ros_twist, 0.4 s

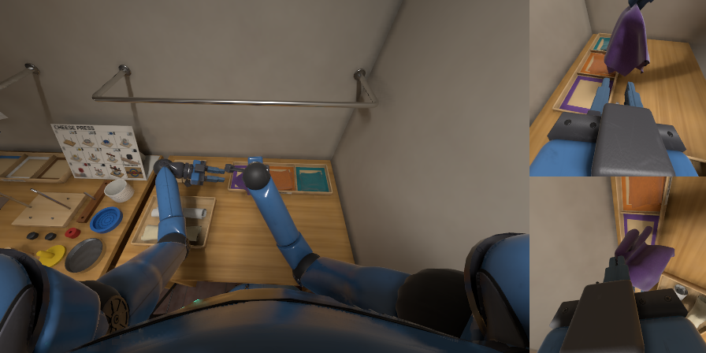R 558 21 282, 72 4 -69, -69 -3 -72, 3. L 577 173 205, 10 -92 -38, -99 -3 -17, 30. Base. Camera 104 -2 832, 59 -2 -81, -3 -100 0

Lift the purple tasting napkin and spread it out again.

right_twist: {linear: {x: -0.050, y: -0.018, z: 0.104}, angular: {x: 0.01, y: -0.29, z: 0.03}}
right_gripper: {position: 0.000}
left_twist: {linear: {x: -0.063, y: 0.049, z: 0.000}, angular: {x: -0.31, y: 0.02, z: -0.06}}
left_gripper: {position: 0.036}
cmd_vel: {linear: {x: 0.000, y: 0.000}, angular: {z: 0.000}}
